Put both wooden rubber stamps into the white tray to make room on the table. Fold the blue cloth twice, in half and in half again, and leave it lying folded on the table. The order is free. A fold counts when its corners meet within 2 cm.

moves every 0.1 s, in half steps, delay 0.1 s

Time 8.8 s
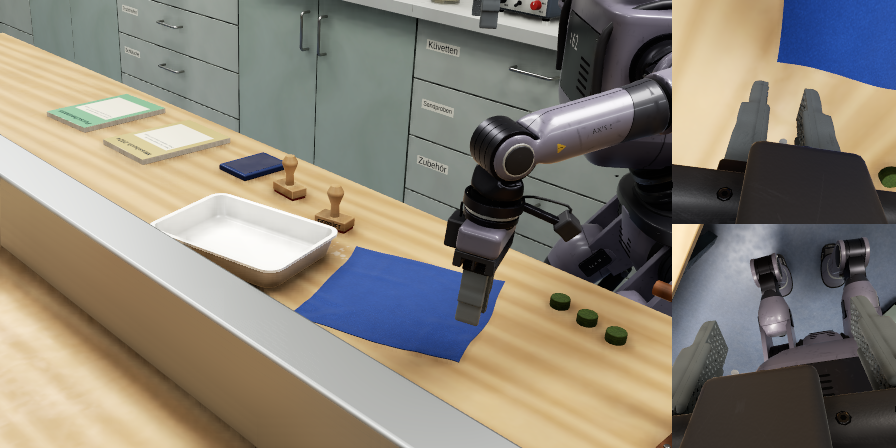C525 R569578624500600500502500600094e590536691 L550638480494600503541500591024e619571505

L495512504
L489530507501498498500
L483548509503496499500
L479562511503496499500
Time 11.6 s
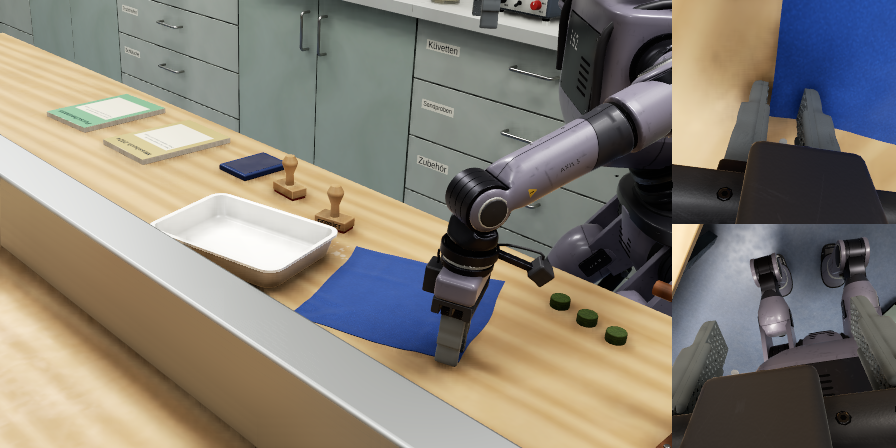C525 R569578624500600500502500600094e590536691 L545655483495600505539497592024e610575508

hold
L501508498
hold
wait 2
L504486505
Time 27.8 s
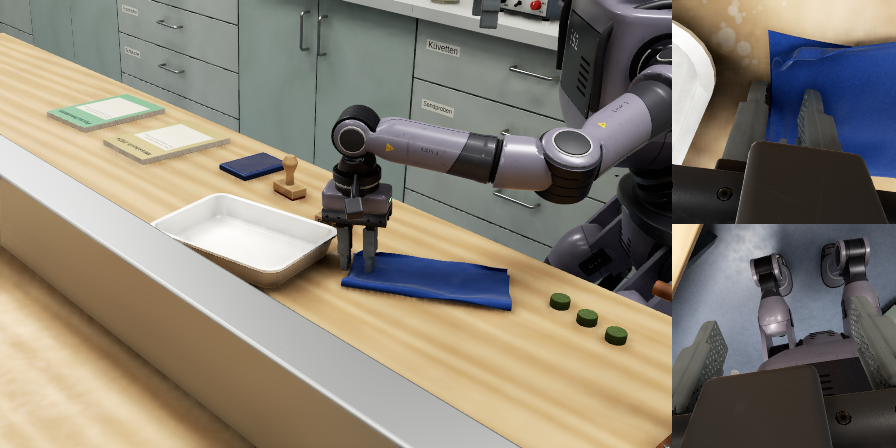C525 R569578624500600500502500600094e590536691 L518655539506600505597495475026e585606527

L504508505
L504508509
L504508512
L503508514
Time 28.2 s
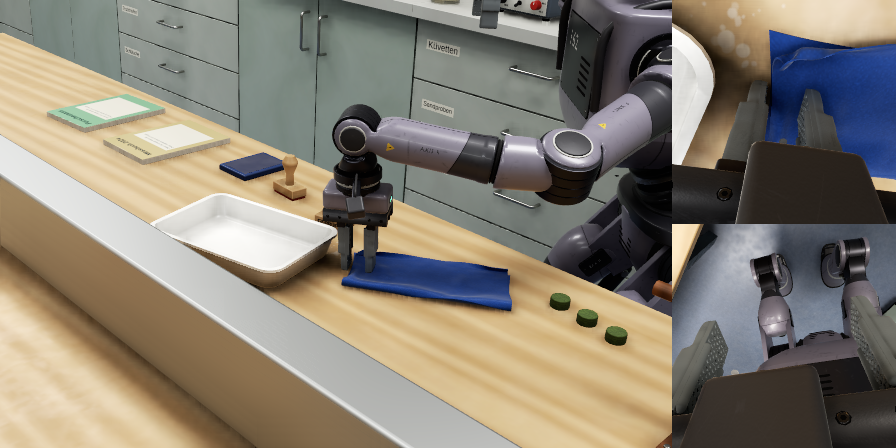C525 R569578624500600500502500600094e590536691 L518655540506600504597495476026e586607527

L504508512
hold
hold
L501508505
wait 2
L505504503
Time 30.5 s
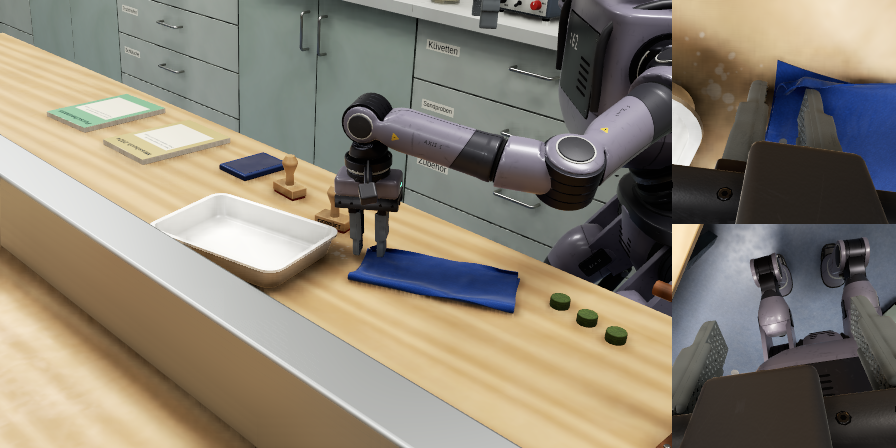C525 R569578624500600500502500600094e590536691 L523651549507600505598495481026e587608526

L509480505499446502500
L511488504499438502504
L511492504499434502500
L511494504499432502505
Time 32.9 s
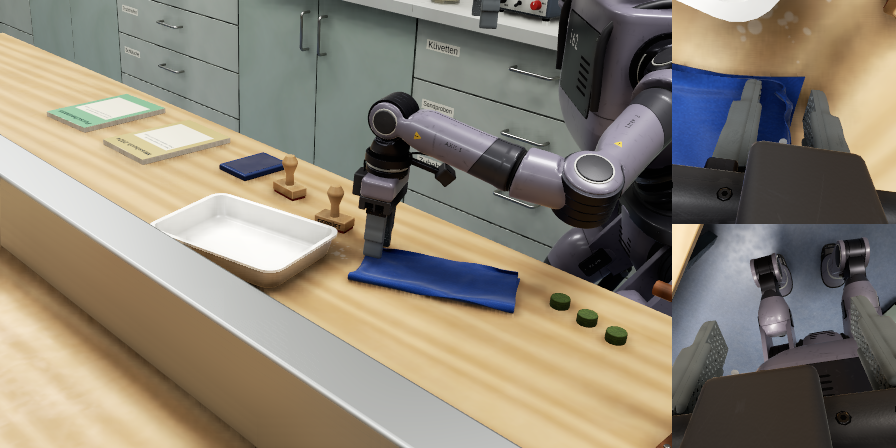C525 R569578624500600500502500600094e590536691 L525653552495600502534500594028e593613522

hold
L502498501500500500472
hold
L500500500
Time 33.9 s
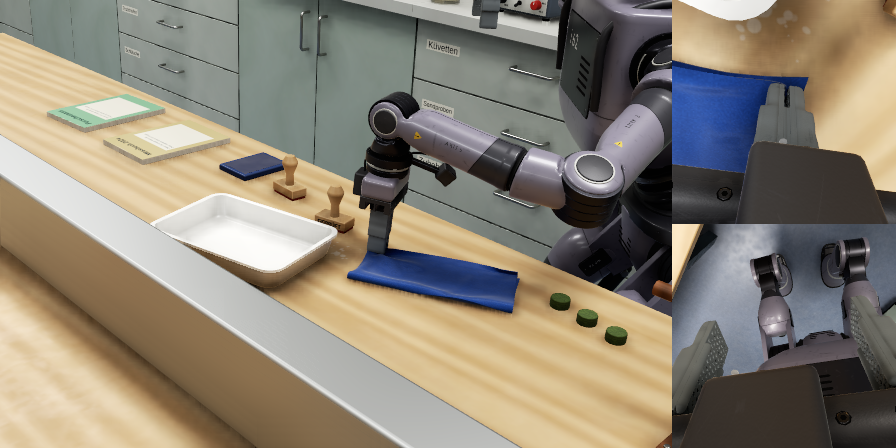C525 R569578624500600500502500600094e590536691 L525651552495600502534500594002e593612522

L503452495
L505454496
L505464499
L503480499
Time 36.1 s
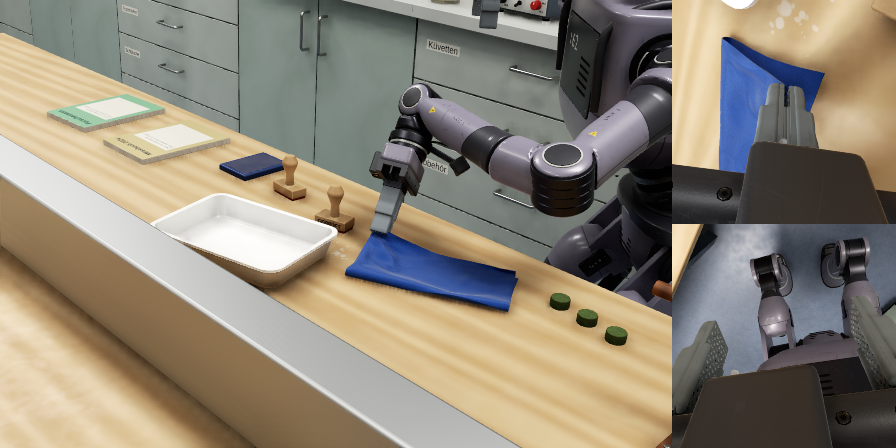C525 R569578624500600500502500600094e590536691 L526649555470576442529565570002e586613529

L500516504
hold
hold
hold
L500500500498500499510
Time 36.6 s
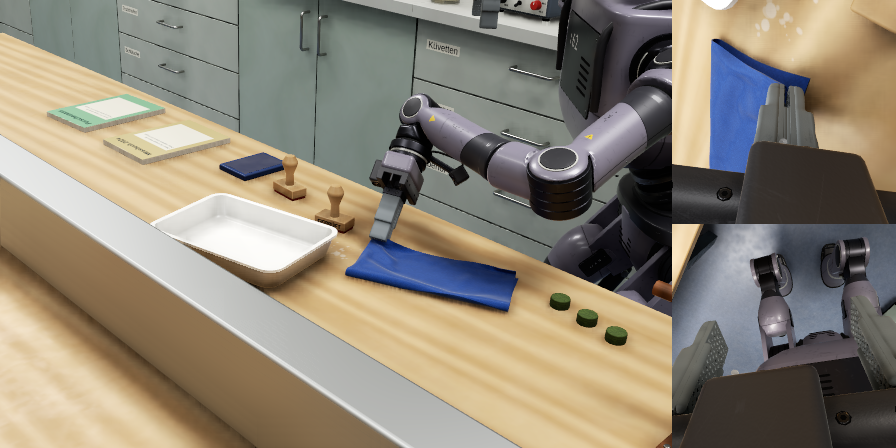C525 R569578624500600500502500600094e590536691 L526651555469575441528566569002e586614530

hold
hold
hold
hold
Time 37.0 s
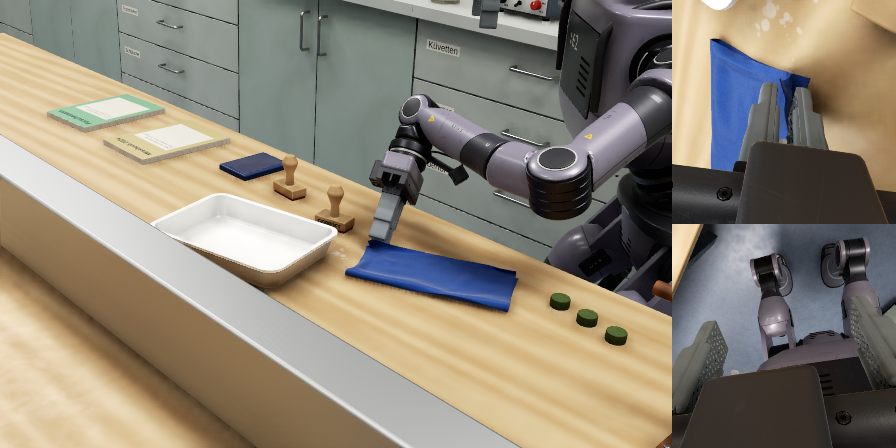C525 R569578624500600500502500600094e590536691 L526651555470574440528567569012e585614530

hold
L501490505500502500500
L504476509501508498500
L502464508505518491500
L501460503508530484500
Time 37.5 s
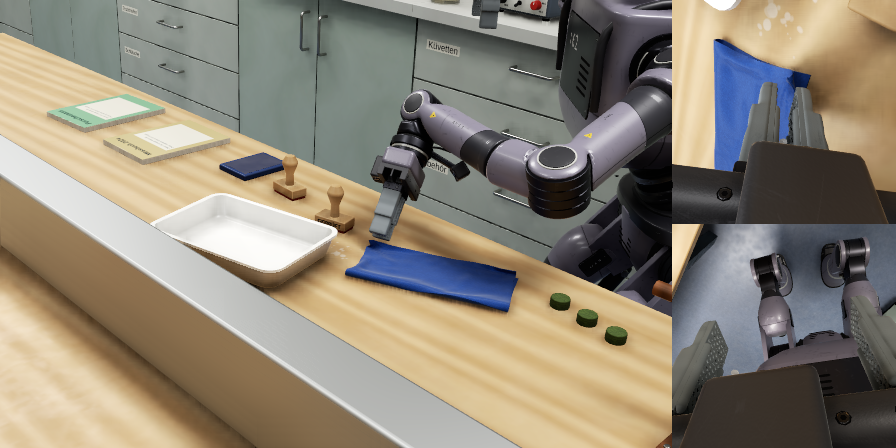C525 R569578624500600500502500600094e590536691 L526647557468575442533566568012e585612529

L496462495509542477500
L492466490511552474503
L488476486514556473500
L486486485512556472505
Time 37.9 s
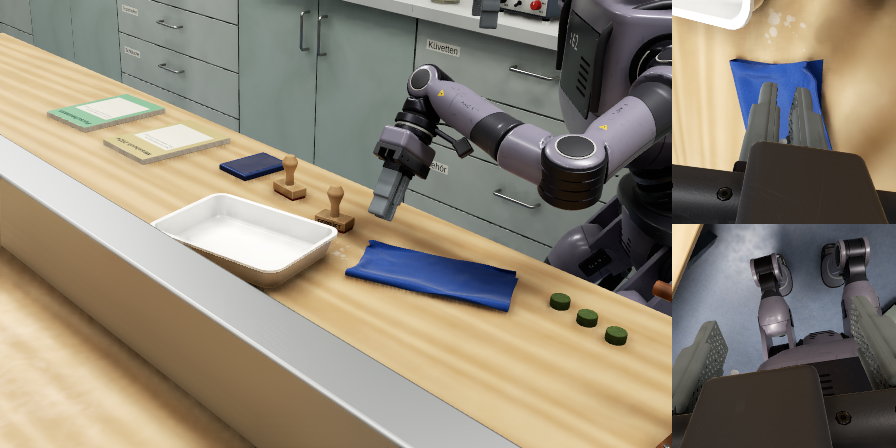C525 R569578624500600500502500600094e590536691 L525639555465585460565552556012e590605522

L484494484512556472500e519474476
L482500483512556472503
L482504483512556472500
L484504484512556472500
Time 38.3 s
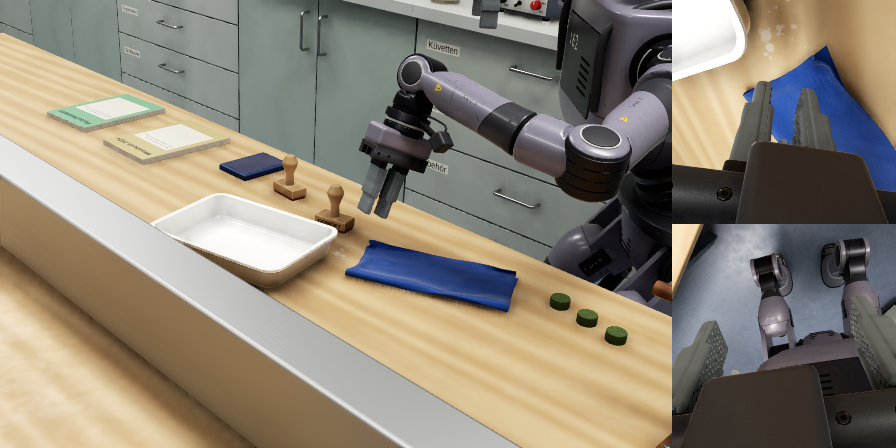C525 R569578624500600500502500600094e590536691 L521638552473595482592531526020e592601519

L485502482512556472500
L485502482511556474505
L488502481511556474500
L490502482510550476500
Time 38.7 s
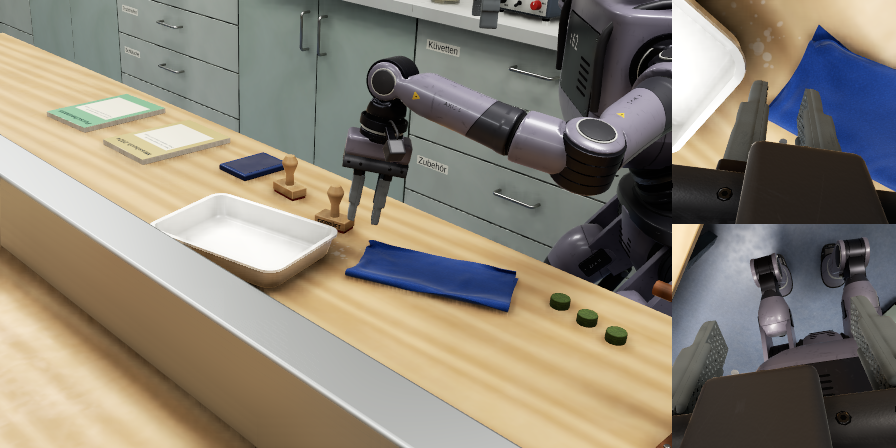C525 R569578624500600500502500600094e590536691 L518639548490600500599510486025e588599522

L492502486508538484500
L493500491504526489500
hold
L499500497
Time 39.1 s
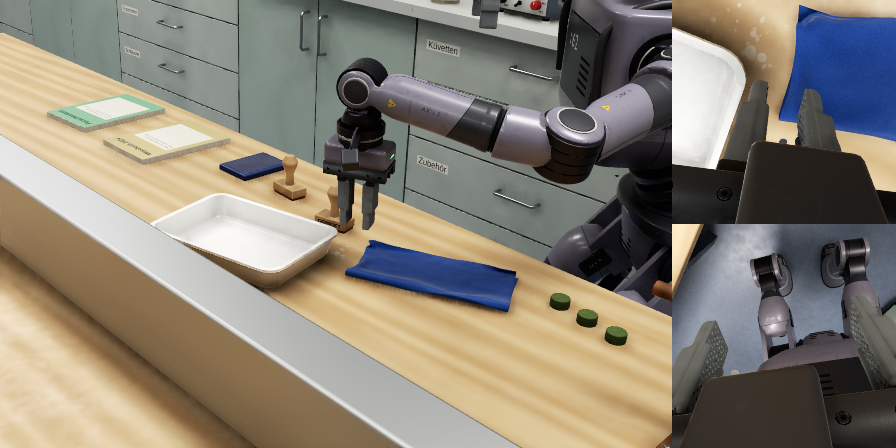C525 R569578624500600500502500600094e590536691 L517639546504600507592499462025e584598527

hold
hold
L507516504498502499500
L514532508499502497500
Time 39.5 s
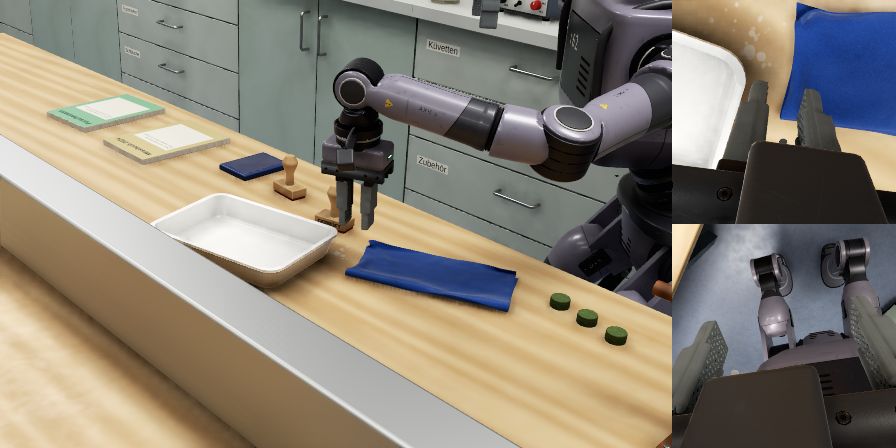C525 R569578624500600500502500600094e590536691 L517640545503600506592499461025e584599526

L522548511499504497500
L525558513498504496500
L522554511498502496500
L515542506499502497500
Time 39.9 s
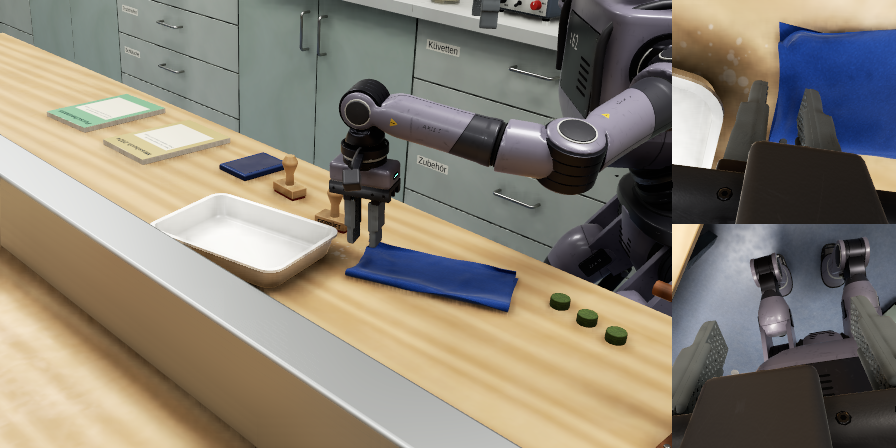C525 R569578624500600500502500600094e590536691 L521651548506600504591496459025e587604525

L507528504
L502518501
hold
L500512500501500498500
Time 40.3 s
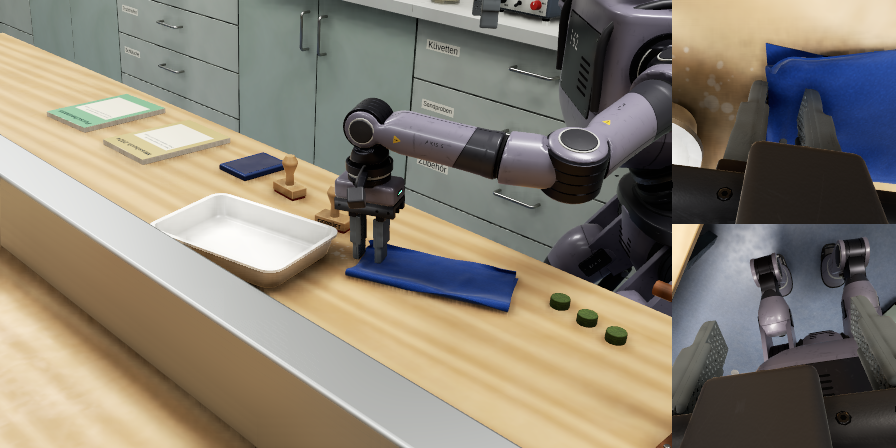C525 R569577624500600500502500600094e590536691 L523655548506600504591496458025e587605524

hold
hold
hold
L502510501499500497500
hold
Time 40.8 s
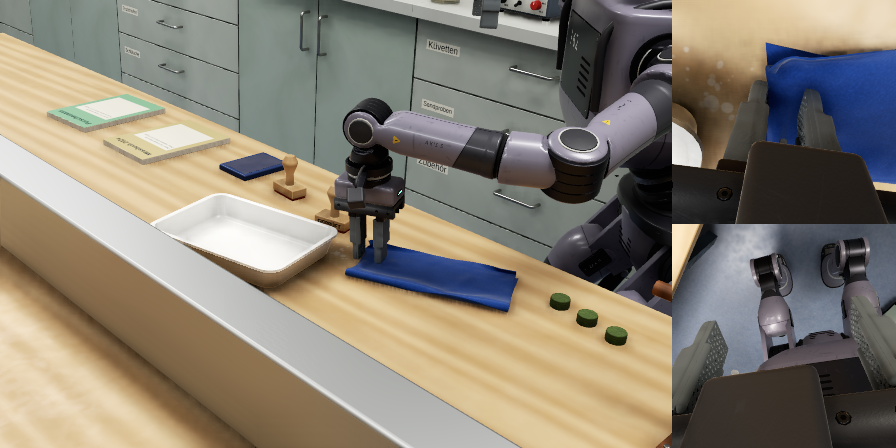C525 R569578624500600500502500600094e590536691 L523655548507600504591495459025e587605525

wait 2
L502510501501500498490
L502512501501500498490
L502510501499500497490
hold
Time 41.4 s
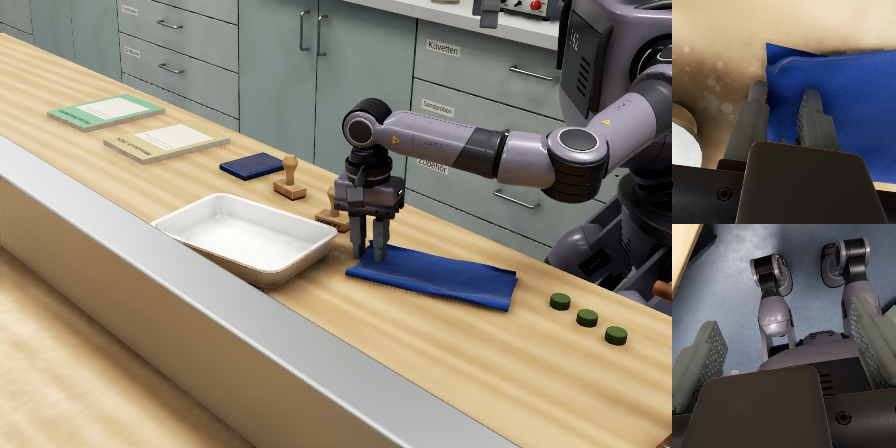C525 R569577624500600500502500600094e590536691 L523655548507600504591495459020e587605525

L500510500501500498490
L500510500500502500492
L500510500500502500492
L500510500501500498492
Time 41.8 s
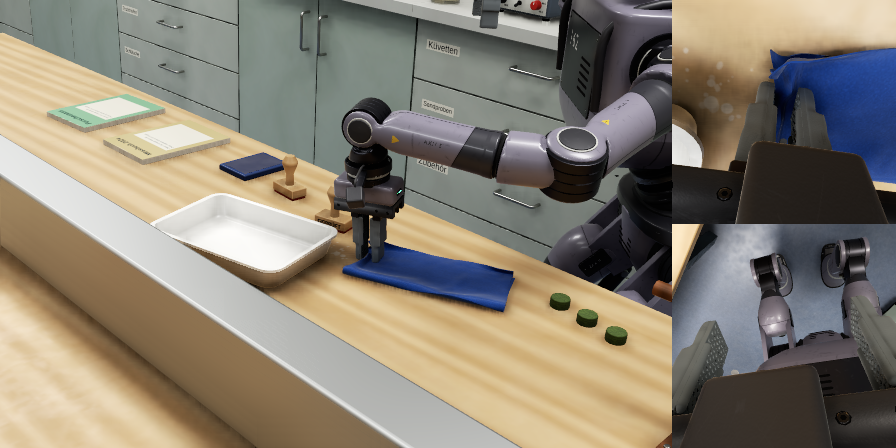C525 R569577624500600500502500600094e590536691 L523655548508600504591495458006e587605525

hold
hold
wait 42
L507486497500500500500
L516468493
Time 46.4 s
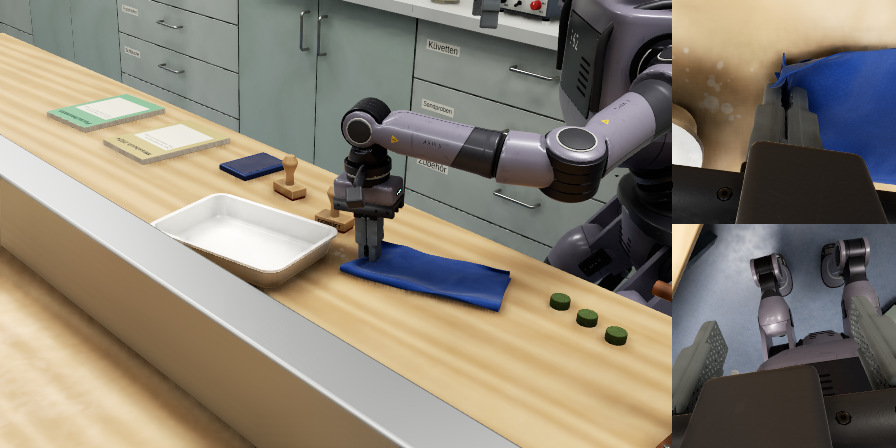C525 R569578624500600500502500600094e590536691 L523654548508600504591494459006e587605524

L526448488502500501495
L539436481502500501500
L549434476501500503500
L558440474
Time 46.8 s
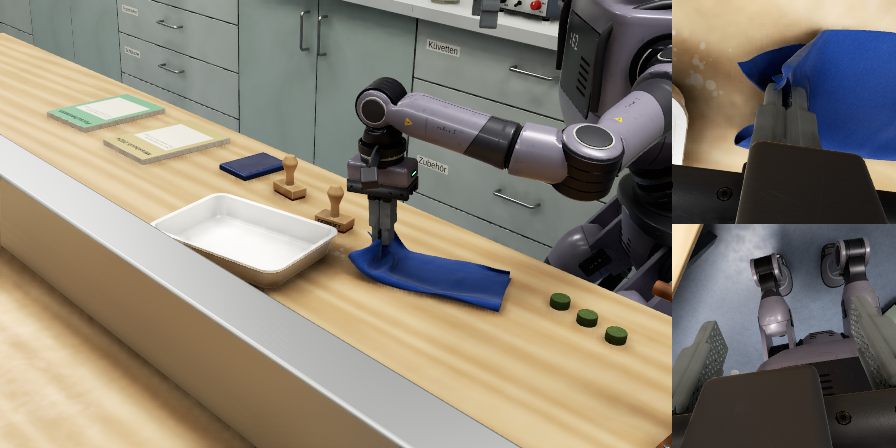C525 R569578624500600500502500600094e590536691 L530642545507600504591496458003e594600517

L564450471502500501500
L568460468503500502500
L562474470
L551488477
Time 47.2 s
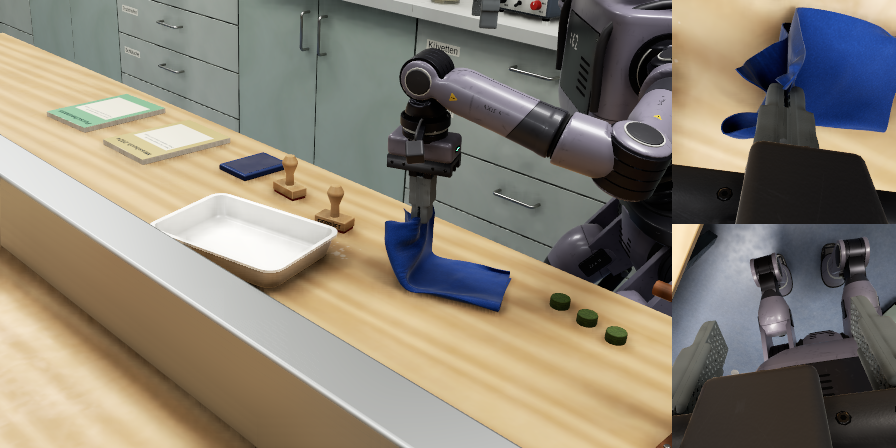C525 R569578624500600500502500600094e590536691 L544632538504600505591498458003e607596508

L529496487
L508498495500500500500
L500500500
hold
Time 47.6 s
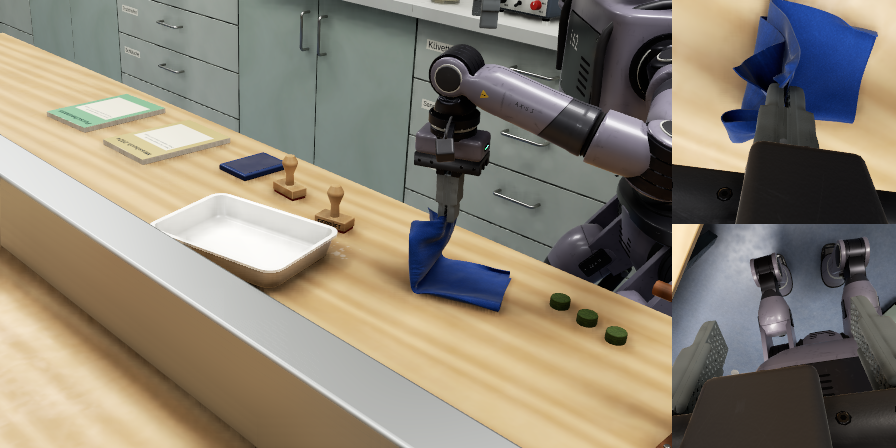C525 R569578624500600500502500600094e590536691 L549631536505600505591498458003e611595507

hold
hold
L510508494506500510500
L521516489511500521500
L533520485515502530500
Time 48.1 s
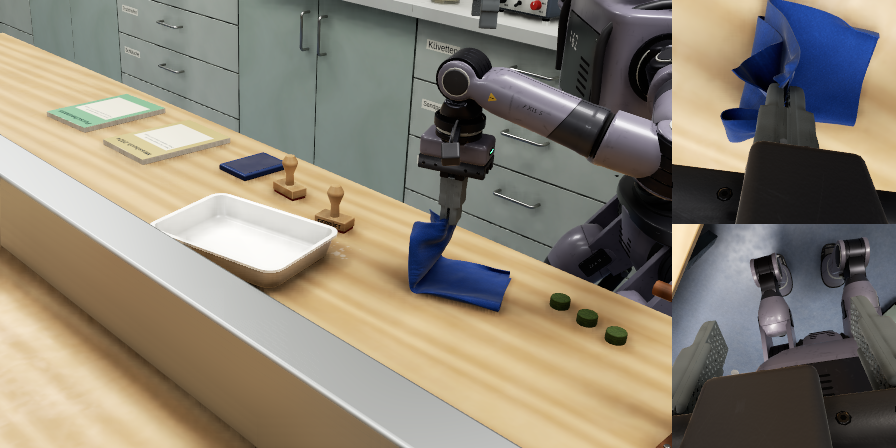C525 R569578624500600500502500600094e590536691 L551633534497600509591507459003e618594504

R500500500 L537522485516502535500
L538526483518502536500
L538530483518500536500e616434504
L535534484518500536500e601448514
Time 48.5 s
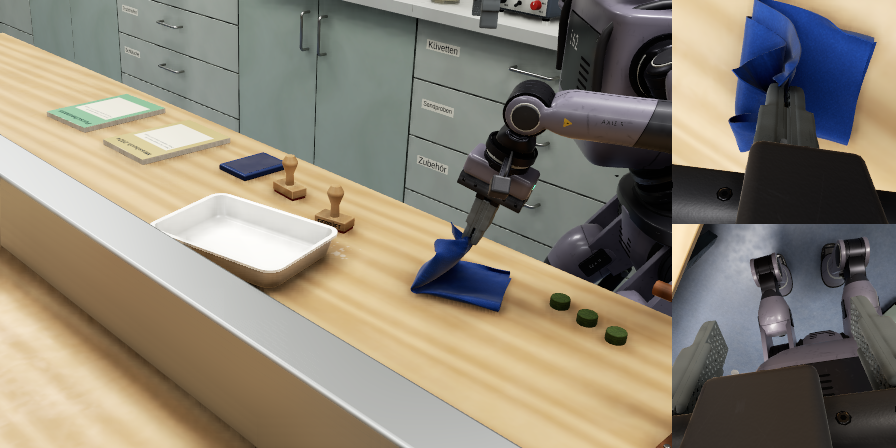C525 R569578624500600500502500600094e590536691 L560639531472594521585535460002e645581501

L533536485518500536500
L528538484514498534500
L523538486512498531500
L515532490508500521500
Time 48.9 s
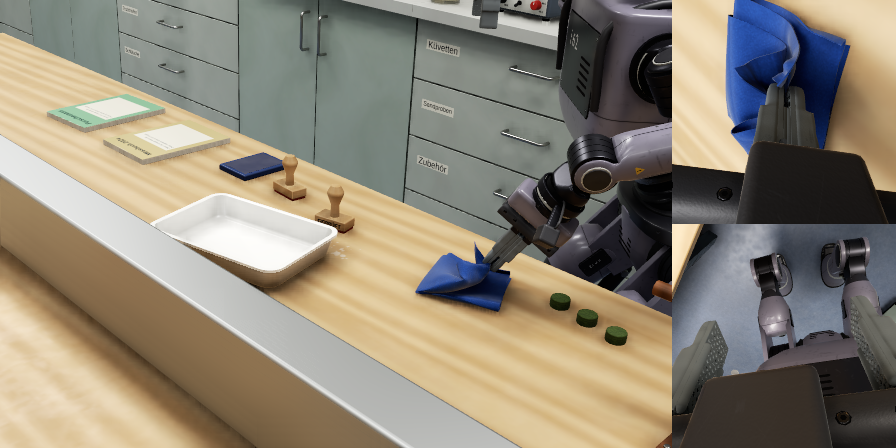C525 R569578624500600500502500600094e590536691 L566647528450580532573559466002e660575504

L510524494504500512500
L504514498501500505500
hold
hold
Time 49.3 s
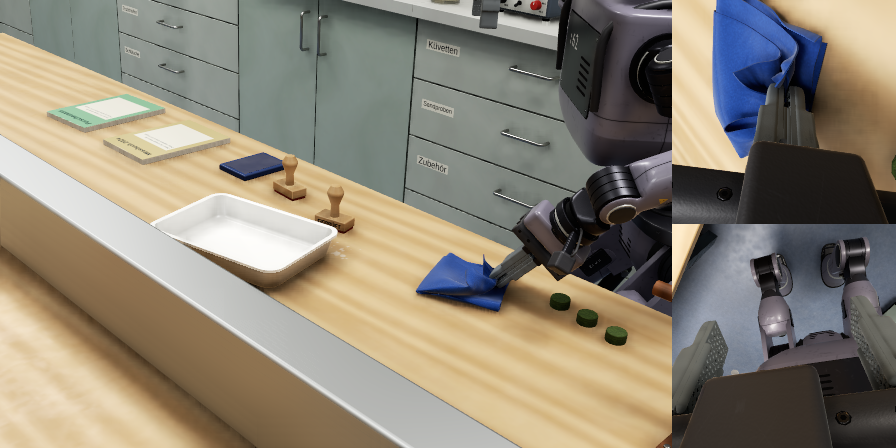C525 R569578624500600500502500600094e590536691 L567650527445577533569564467002e662576505

L500500500
L499498502
L493484503
L486466508
L476454513499500497500
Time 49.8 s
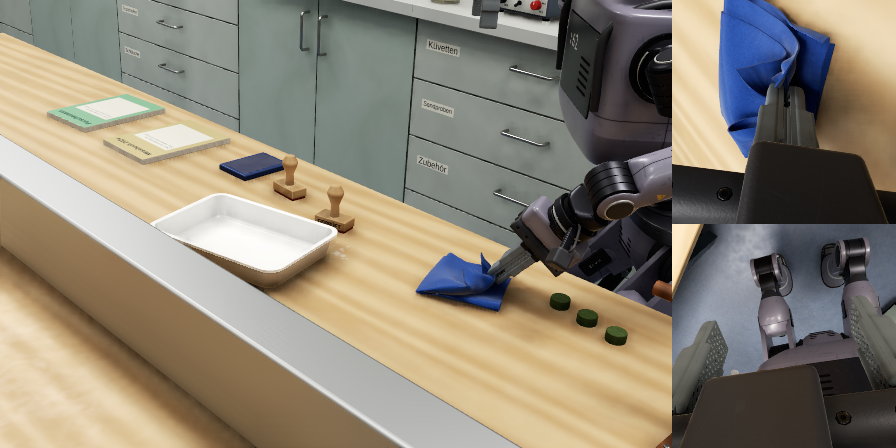C525 R569578624500600500502500600094e590536691 L566647528445577533569564467002e662576505

L466452517498500492500
L459456518498500492500
L462464517498500496500
L483486509501500505500
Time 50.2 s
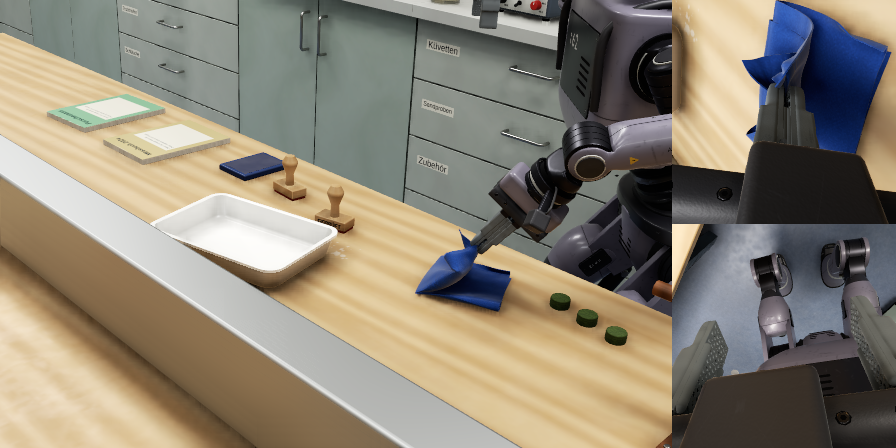C525 R569578624500600500502500600094e590536691 L558637531449580532573559466002e655576503

L505508496507500516500
L521526489511500521500
L529536487510500522500
L526540488508500519500
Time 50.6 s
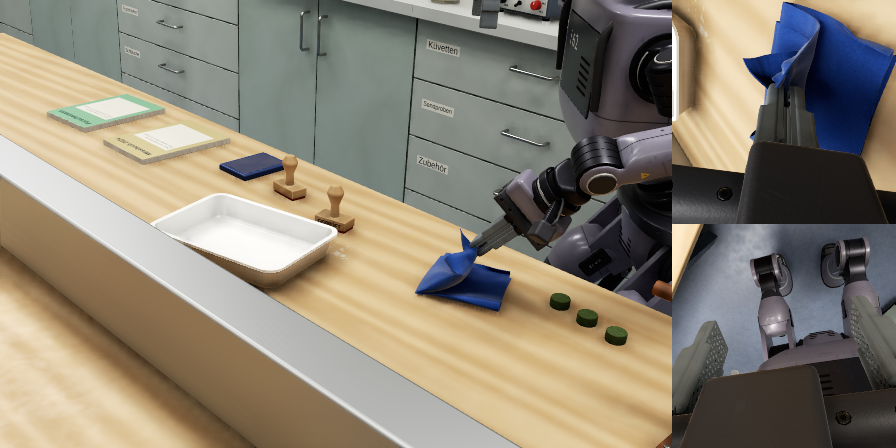C525 R569578624500600500502500600094e590536691 L561642530439570537564571470002e662577505

L521540489504500512500
L514534492502500508500
L509524496501500505500
L505512499
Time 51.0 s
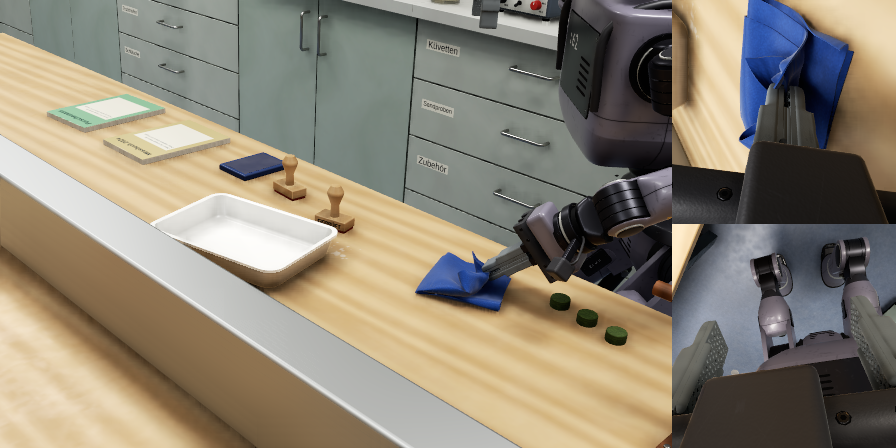C525 R569578624500600500502500600094e590536691 L565649528434564539558576472002e665582505

hold
L500500500
hold
L500500500500500500512
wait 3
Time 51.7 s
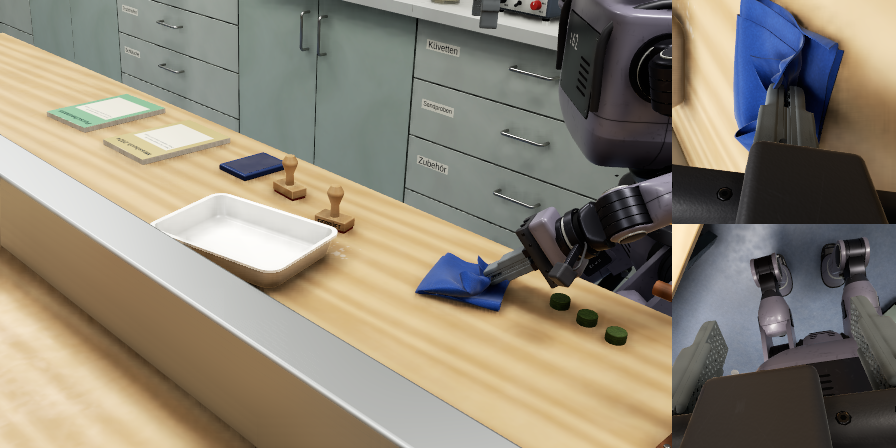C525 R569578624500600500502500600094e590536691 L565650528434565539558576472013e666582505

hold
hold
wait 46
L504494498
L510488494
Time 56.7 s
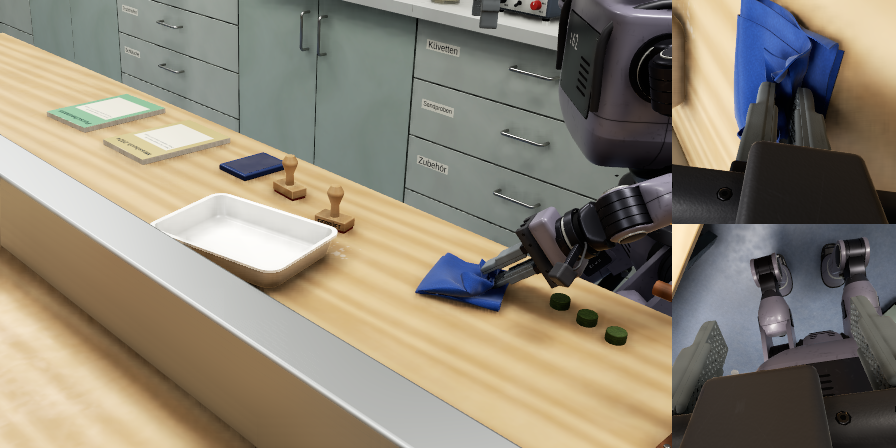C525 R569578624500600500502500600094e590536691 L565650528434565539558576472014e666582506

L518478490
L522470487499500495500
L522466487494500487500
L518466490491500480500
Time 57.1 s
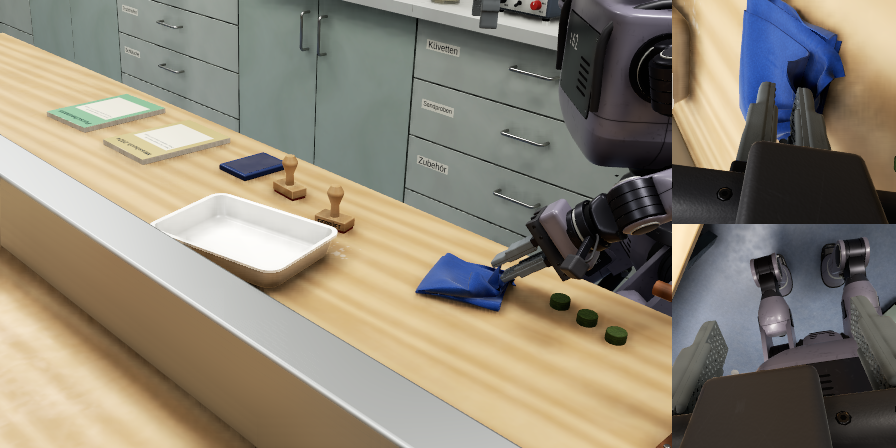C525 R569578624500600500502500600094e590536691 L569644526436567538561574471014e671578508

L514466492489500472500
L514466492486500468500
L512468496486502468500
L510470494487500471500
